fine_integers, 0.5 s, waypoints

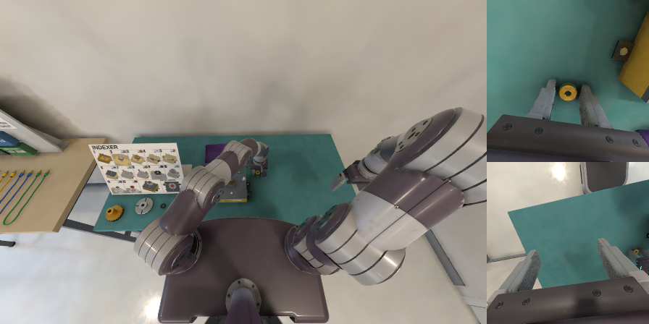R 267 -393 305, 0 0 -100, 0 100 0, 94. L 491 -88 15, 0 0 -100, -2 100 0, 40. Base. Head 0 57. Camera 12 -2 870, 54 0 -84, 0 -100 0
26656,-39299,30485,-12,31374,45,9400,49148,-8824,1489,384,-31373,18,4023,0,0,0,-16,9949

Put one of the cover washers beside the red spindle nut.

26648,-39290,30489,-13,31373,43,9400,48916,-8135,5702,394,-31387,39,4023,10,-15,-1,-16,9949
